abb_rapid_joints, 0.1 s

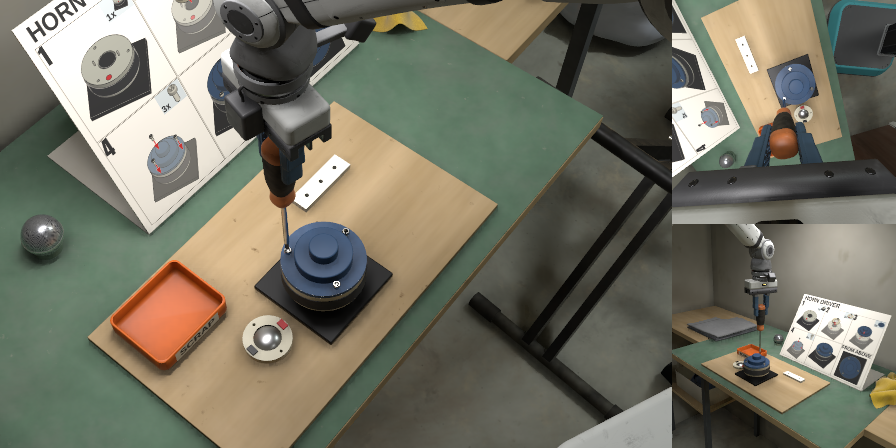R joints -32 29 98 0 53 -68, 522 289 255, 0 0 -100, -99 -17 0, 29. Torso joints 587. Camera 0 494 1014, 48 -24 -84, -45 -89 1
MoveAbsJ [-32.1,28.8,97.9,-0.3,53.2,-67.5], vmax, fine, tool0;
g_MoveTo 28.6;
Set_torso [586.9];

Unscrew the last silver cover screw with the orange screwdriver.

MoveAbsJ [-32.0,29.1,98.2,-0.3,52.7,-66.7], vmax, fine, tool0;
g_MoveTo 0.3;
